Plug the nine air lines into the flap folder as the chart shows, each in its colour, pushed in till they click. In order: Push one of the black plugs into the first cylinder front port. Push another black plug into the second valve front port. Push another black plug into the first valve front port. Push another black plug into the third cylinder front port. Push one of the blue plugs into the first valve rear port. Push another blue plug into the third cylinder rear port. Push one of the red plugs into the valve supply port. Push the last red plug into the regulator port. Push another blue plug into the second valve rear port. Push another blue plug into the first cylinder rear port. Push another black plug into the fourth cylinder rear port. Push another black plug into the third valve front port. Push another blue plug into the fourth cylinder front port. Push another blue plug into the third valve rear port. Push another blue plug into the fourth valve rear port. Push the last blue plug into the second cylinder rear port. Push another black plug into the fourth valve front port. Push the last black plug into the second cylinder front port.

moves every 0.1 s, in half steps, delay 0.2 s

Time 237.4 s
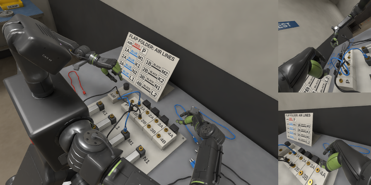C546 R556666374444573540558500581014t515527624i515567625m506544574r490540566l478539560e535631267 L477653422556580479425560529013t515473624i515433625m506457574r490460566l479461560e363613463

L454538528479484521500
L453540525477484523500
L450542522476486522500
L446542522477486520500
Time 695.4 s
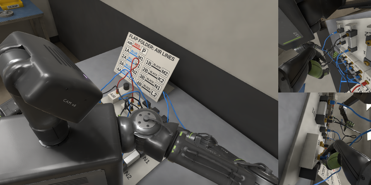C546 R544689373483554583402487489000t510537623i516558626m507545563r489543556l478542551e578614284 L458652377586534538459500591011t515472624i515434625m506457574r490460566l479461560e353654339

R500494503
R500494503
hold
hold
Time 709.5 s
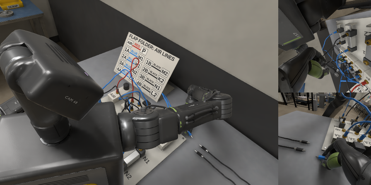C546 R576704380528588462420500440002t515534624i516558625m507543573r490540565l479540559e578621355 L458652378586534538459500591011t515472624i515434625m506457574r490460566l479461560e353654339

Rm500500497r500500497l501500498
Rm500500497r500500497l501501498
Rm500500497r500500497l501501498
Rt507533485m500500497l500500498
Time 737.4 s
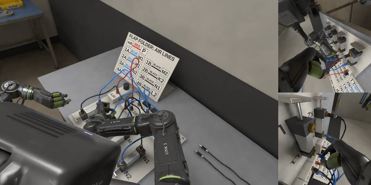C546 R473684394565549558434500575001t515536624i517559625m506545562r490544556l478542551e527628336 L418662394572534560436500577011t515472624i515434625m506457574r490460566l479461560e351640313

hold
hold
hold
hold
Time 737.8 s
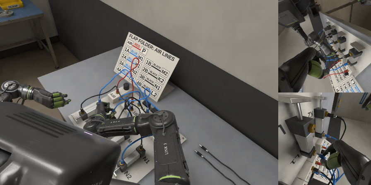C546 R473684394565549558434500575002t515535624i516558625m506545562r490544556l478542551e527628336 L418662394572534560436500577011t515472624i515434625m506457574r490460566l479461560e351640313

hold
hold
hold
hold
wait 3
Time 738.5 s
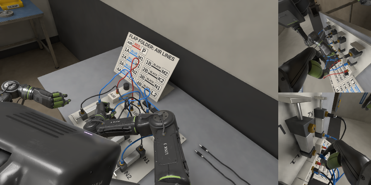C546 R473684394565549558434500575002t515535624i516558625m506545562r490544556l478542551e527628336 L418662394572534560436500577011t515472624i515434625m506457574r490460566l479461560e351640313

hold
hold
hold
hold
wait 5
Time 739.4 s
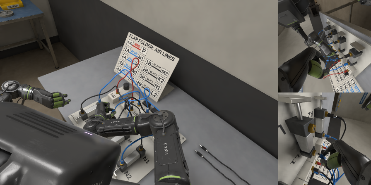C546 R473684394565549558434500575002t515535624i516558625m506545562r490544556l478542551e527628336 L418662394572534560436500577011t515472624i515434625m506457574r490460566l479461560e351640313

hold
hold
Rt500514495i503485495
hold
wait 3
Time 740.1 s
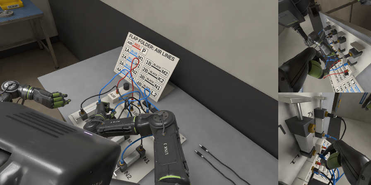C546 R473684394565549558434500575002t515535624i516558625m506545562r490544556l478542551e527628336 L418662394572534560436500577011t515472624i515434625m506457574r490460566l479461560e351640313

hold
hold
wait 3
R507498502e505512496
R511500506
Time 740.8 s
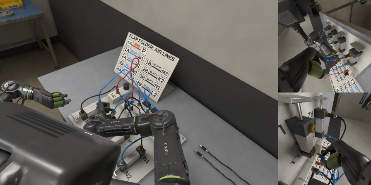C546 R473684394565549558434500575002t515535624i517558626m506545562r490544556l478542551e527628336 L418662394572534560436500577011t515472624i515434625m506457574r490460566l479461560e351640313

R508502505e507518495
R503502501
R501502497
R501500497
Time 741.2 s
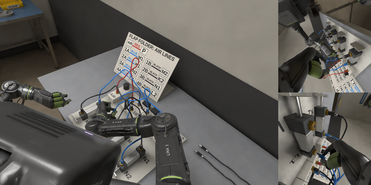C546 R474685396565549558434500575002t515535624i517558626m506545562r490544556l478542551e529631335 L418662394572534560436500577011t515472624i515434625m506457574r490460566l479461560e352640313

R501504497
R501504497
R499504496
R499504496
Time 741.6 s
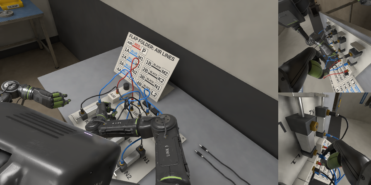C546 R474686396566548558434500575002t515535624i517558626m506545562r490544556l478542551e529632335 L418662394572534560436500577011t515472624i515434625m506457574r490460566l479461560e351640313

R500502496
hold
hold
Rt502514496
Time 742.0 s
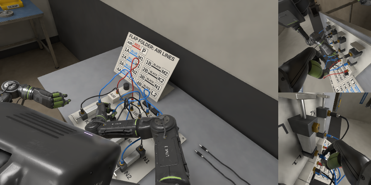C546 R474687395566548558434500575001t514535624i517558626m506545562r490544556l478542551e528633335 L418662394572534560436500577011t515472624i515434625m506457574r490460566l479461560e351640313

Rt503514496
Rt503515495i502483493
Rt503514495i502485494
hold
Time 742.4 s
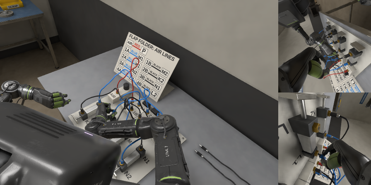C546 R474687395565548558434500575001t514536624i517558626m506545562r490544556l478542551e528633335 L418662394572534560436500577011t515472624i515434625m506457574r490460566l479461560e351640313

hold
hold
Rt502515495i501484494
hold
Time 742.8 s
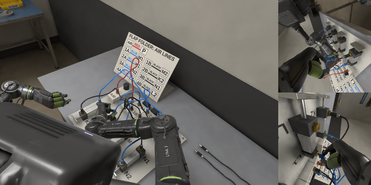C546 R474687395565548558434500575001t515535624i517558625m506545562r490544556l478542551e528633335 L418662394572534560436500577011t515472624i515434625m506457574r490460566l479461560e351640313

Ri501485494
Rt502514496
hold
Rt502514495
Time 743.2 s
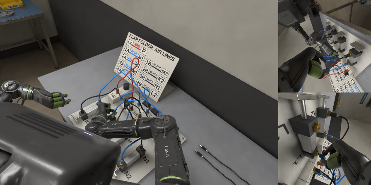C546 R474687395565549558434500575001t515535624i516558625m506545562r490544556l478542551e528633335 L418662394572534560436500577011t515472624i515434625m506457574r490460566l479461560e351640313

hold
hold
hold
hold
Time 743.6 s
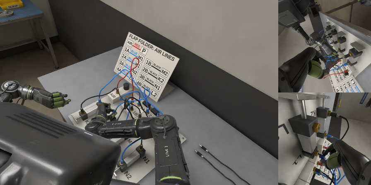C546 R474687395565549558434500575002t515535624i516557625m506545562r490544556l478542551e528633335 L418662394572534560436500577011t515472624i515434625m506457574r490460566l479461560e351640313

hold
hold
hold
hold
hold
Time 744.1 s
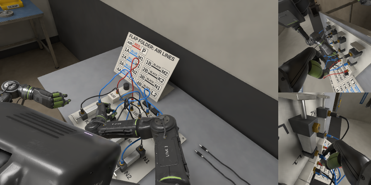C546 R474687395565549558434500575002t515535624i516557625m506545562r490544556l478542551e528633335 L418662394572534560436500577011t515472624i515434625m506457574r490460566l479461560e351640313

hold
hold
hold
hold
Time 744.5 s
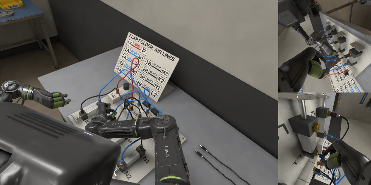C546 R474687395565549558434500575002t515535624i516557625m506545562r490544556l478542551e528633335 L418662394572534560436500577011t515472624i515434625m506457574r490460566l479461560e351640313

hold
hold
hold
hold
hold
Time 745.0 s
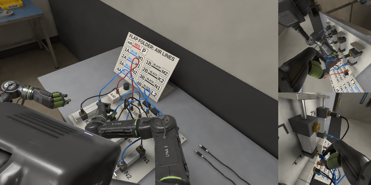C546 R474687395565548558434500575001t516535624i516557625m506545562r490544556l478542551e528633335 L418662394572534560436500577011t515472624i515434625m506457574r490460566l479461560e351640313

hold
Rt500514495i502487495
hold
Rt500513496
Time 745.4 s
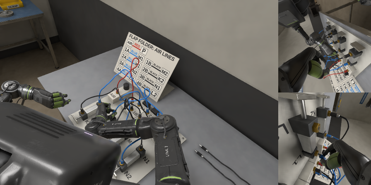C546 R474687395565549558434500575000t516536624i516556625m506545562r490544556l478542551e528633335 L418662394572534560436500577011t515472624i515434625m506457574r490460566l479461560e351640313

Ri502487495
hold
hold
hold
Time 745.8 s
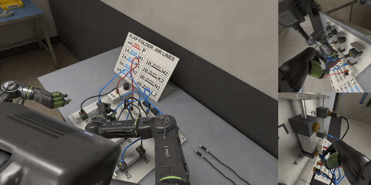C546 R474687395565549558434500575000t515536624i516556625m506545562r490544556l478542551e528633335 L418662394572534560436500577011t515472624i515434625m506457574r490460566l479461560e351640313

R499496496e499512496
hold
R498496494e500516494
R498496494
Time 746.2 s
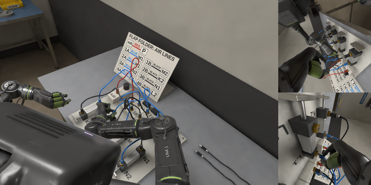C546 R474687395566549558434500575000t515536624i516556625m506545562r490544556l478542551e528634334 L418662394572534560436500577011t515472624i515434625m506457574r490460566l479461560e351640313

R498496494
R498498494
R495498493
R495498493t501516494i503484493e497508497
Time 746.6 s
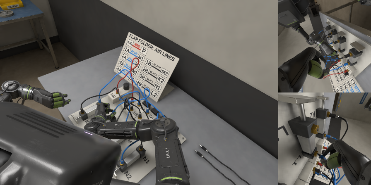C546 R473686395566548558434500575000t515536624i516557625m506545562r490544556l478542551e529636334 L418662394572534560436500577011t515472624i515434625m506457574r490460566l479461560e351640313

R496498491t502519493i504481492
R500496494t501517494i503482493e498516494
R499496496t501512496i500487495
R499498496t503512496e498516494
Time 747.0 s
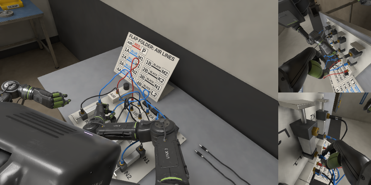C546 R472686393565549558434500575000t514537624i523555625m506545562r490544556l478542551e528637333 L418662394572534560436500577011t515472624i515434625m506457574r490460566l479461560e351640313

R498498494t505512496i501487495
R498500494
hold
R501498497
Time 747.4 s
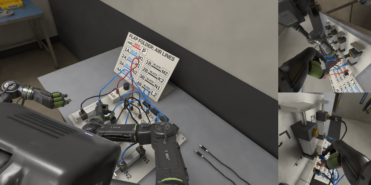C546 R471686393565549558434500575000t514536624i517556625m506545562r490544556l478542551e528640332 L418662394572534560436500577011t515472624i515434625m506457574r490460566l479461560e351640313

hold
hold
hold
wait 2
Re491474510
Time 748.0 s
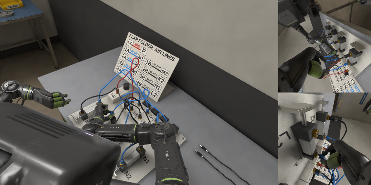C546 R471686393565549558434500575000t515536624i517556625m506545562r490544556l478542551e528640332 L418662394572534560436500577011t515472624i515434625m506457574r490460566l479461560e351640313

R501498497e484450519
Rt502516495i502485494e480444521
Rt503519493i503482492e479446517
Rt503522491i503479490e481456512
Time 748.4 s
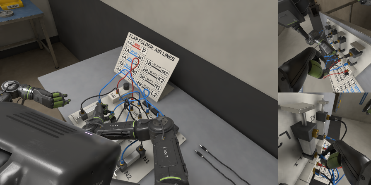C546 R471686393565548558434500575000t515536624i517556625m506545562r490544556l478542551e527635334 L418662394572534560436500577011t515472624i515434625m506457574r490460566l479461560e351640313

R501496497500500500500t503525489i502475488
Rt504523490i500477488
Rt505520492i501480491
Rt504512496i501487495
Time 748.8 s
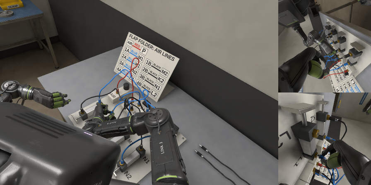C546 R471686393565548558433500575000t514537624i518556625m506545562r490544556l478542551e523626337 L418662394572534560436500577011t515472624i515434625m506457574r490460566l479461560e351640313

hold
hold
Ri502487495
hold
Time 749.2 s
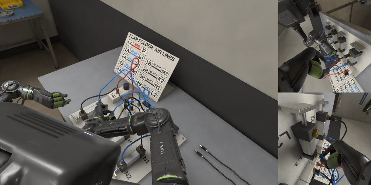C546 R471686393565548558434500575000t516536624i516556625m506545562r490544556l478542551e523626337 L418662394572534560436500577011t515472624i515434625m506457574r490460566l479461560e351640313

hold
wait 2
R504490499
R504484500e508504499
R514486509t500513495e520514496
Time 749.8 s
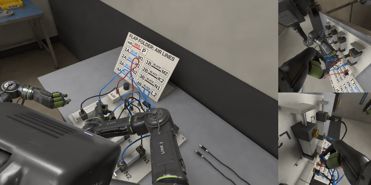C546 R471686393565548558433500575000t517536624i516556625m506545562r490544556l478542551e523626337 L418662394572534560436500577011t515472624i515434625m506457574r490460566l479461560e351640313

R527496515e529522493
R533500517e531522492
R530502516
R518508508
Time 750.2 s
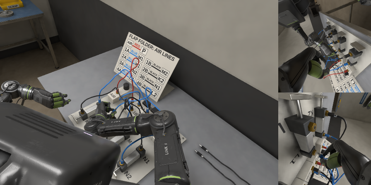C546 R475684395566548558434500575000t517536624i516556625m506545562r490544556l478542551e528629336 L418662394572534560436500577011t515472624i515434625m506457574r490460566l479461560e351640313

R506510500
R500512496
R499508496
R496502495499498503500t499513496
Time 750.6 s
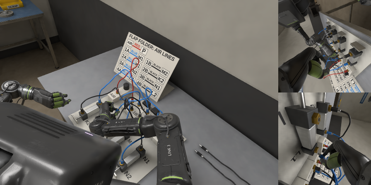C546 R478687397566548558434500575000t517536624i516556625m506545562r490544556l478542551e531631335 L418662394572534560436500577011t515472624i515434625m506457574r490460566l479461560e351640313

R495496491
R496494491497498503500
R497494493497498503500
R498494494497498503500
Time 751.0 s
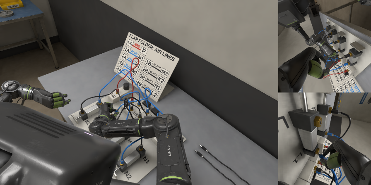C546 R477687396564550558433500574000t516536624i516556625m506545562r490544556l478542551e531632335 L418662394572534560436500577011t515472624i515434625m506457574r490460566l479461560e351640313

R498494494497498503500
R497494493497498503500
R497494493497498503500
R497494493497498503500
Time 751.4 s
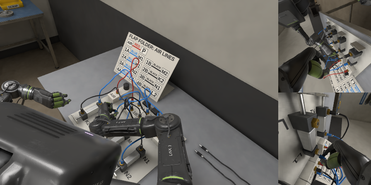C546 R476687396562552558432500573000t516536624i516556625m506545562r490544556l478542551e532631335 L418662394572534560436500577011t515472624i515434625m506457574r490460566l479461560e351640313

R498494494497498503500
R498496494496498506500
R497496493496498506500
R497498493497498503500
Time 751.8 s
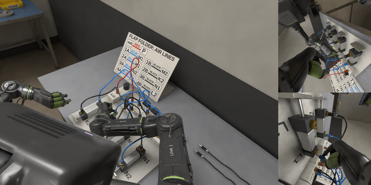C546 R475686395560555558431500572000t515536624i516556625m506545562r490544556l478542551e533631335 L418662394572534560436500577011t515472624i515434625m506457574r490460566l479461560e351640313

R500498494497498503500t500513495i503487495
R500498494497498503500
R498496494497498503500
R497496493497496503500t500514495i501485494
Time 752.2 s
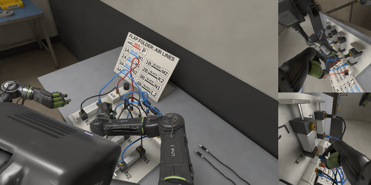C546 R474686394557559557430500571000t515537624i517556625m506545562r490544556l478542551e534631335 L418662394572534560436500577011t515472624i515434625m506457574r490460566l479461560e351640313

R497496493497498503500t501513496i500487495
Rt503513496
hold
R501488497t505516494i503486494
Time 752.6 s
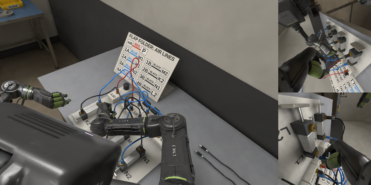C546 R474686393555561556429500570000t512536624i516555625m506545562r490544556l478542551e536630335 L418662394572534560436500577011t515472624i515434625m506457574r490460566l479461560e351640313

R501480497t504515495i502488495
R496482500
R491492499t502514495
R489498498
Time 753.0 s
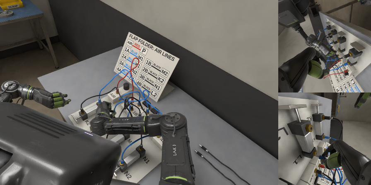C546 R473684393555561556429500570000t515536624i516556625m506545562r490544556l478542551e536629335 L418662394572534560436500577011t515472624i515434625m506457574r490460566l479461560e351640313

R492498497
hold
R501498497
hold
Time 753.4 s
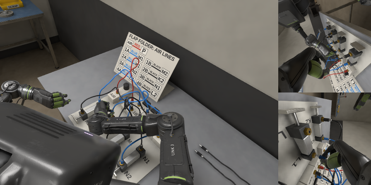C546 R471684393555561556429500570000t515536624i516556625m506545562r490544556l478542551e534629335 L418662394572534560436500577011t515472624i515434625m506457574r490460566l479461560e351640313

hold
hold
hold
hold
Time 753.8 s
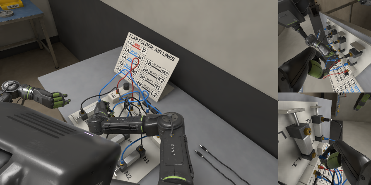C546 R471684393555561556429500570000t515536624i516556625m506545562r490544556l478542551e534630335 L418662394572534560436500577011t515472624i515434625m506457574r490460566l479461560e351640313

hold
hold
hold
hold
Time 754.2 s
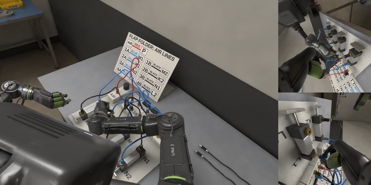C546 R471684393555561556429500570000t516536624i516557625m506545562r490544556l478542551e534630335 L418662394572534560436500577011t515472624i515434625m506457574r490460566l479461560e351640313

hold
hold
hold
hold
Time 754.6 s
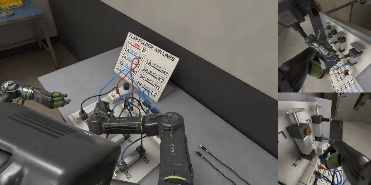C546 R471684393555561556429500570000t516536624i516557625m506545562r490544556l478542551e534630335 L418662394572534560436500577011t515472624i515434625m506457574r490460566l479461560e351640313

hold
hold
hold
Rt500514495i503485494
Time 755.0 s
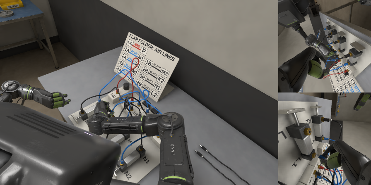C546 R471684393555561556429500570000t516536624i516557625m506545562r490544556l478542551e534630335 L418662394572534560436500577011t515472624i515434625m506457574r490460566l479461560e351640313

hold
hold
hold
hold
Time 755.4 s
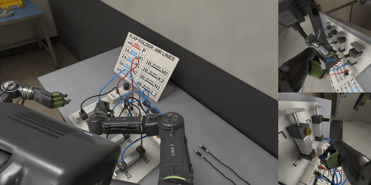C546 R471684393555561556429500570000t515536624i517557625m506545562r490544556l478542551e534630335 L418662394572534560436500577011t515472624i515434625m506457574r490460566l479461560e351640313

hold
hold
hold
hold
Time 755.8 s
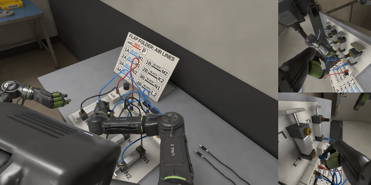C546 R471684393555561556429500570000t515536624i517557625m506545562r490544556l478542551e534630335 L418662394572534560436500577011t515472624i515434625m506457574r490460566l479461560e351640313

hold
hold
hold
hold
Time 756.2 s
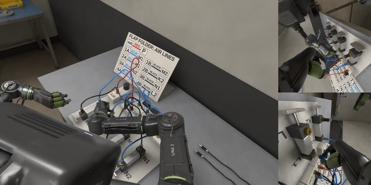C546 R471684393555561556429500570000t515536624i517557625m506545562r490544556l478542551e534630335 L418662394572534560436500577011t515472624i515434625m506457574r490460566l479461560e351640313

hold
hold
hold
hold
